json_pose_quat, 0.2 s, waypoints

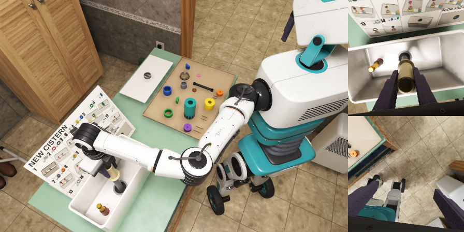R 335 -190 1179, 0 0 -100, 0 -100 0, 128. L 18 740 1036, 0 0 -100, 71 -70 1, 32. Base. Camera -344 604 1849, 53 -16 -83, -30 -95 0
{"right": {"position": [0.335, -0.190, 1.179], "rotation": [0.000, -1.000, 0.000, 0.000], "gripper": 0.128}, "left": {"position": [0.018, 0.740, 1.036], "rotation": [0.003, 0.923, 0.385, 0.002], "gripper": 0.032}, "base": [0.000, 0.000, 0.000]}

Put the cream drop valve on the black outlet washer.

{"left": {"position": [0.015, 0.743, 1.023], "rotation": [0.000, 0.923, 0.385, 0.001], "gripper": 0.000}}
